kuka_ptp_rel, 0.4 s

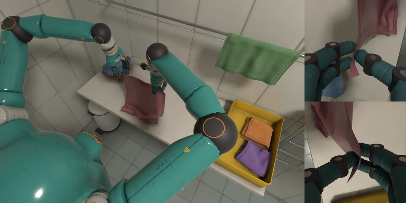R joints 121 54 -84 94 -77 79 -117, 520 -68 1096, 23 10 -97, 97 5 24, 0, tips 0 -5 142, 12 6 145, -12 7 145. L joints 127 63 -95 102 -73 74 -114, 508 133 1096, 25 -6 -97, -97 -6 -24, 0, tips 0 7 144, 12 -8 146, -12 -8 145. Torso joints 464. Base. Camera 94 -349 1667, 48 37 -79, 58 -81 -2

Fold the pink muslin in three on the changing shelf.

R: PTP_REL {A1 -2.62, A2 -3.37, A3 -0.70, A4 -6.40, A5 -0.22, A6 -0.28, A7 -3.89}
L: PTP_REL {A1 -3.36, A2 -2.90, A3 -0.44, A4 -5.65, A5 -0.12, A6 -0.72, A7 -3.67}
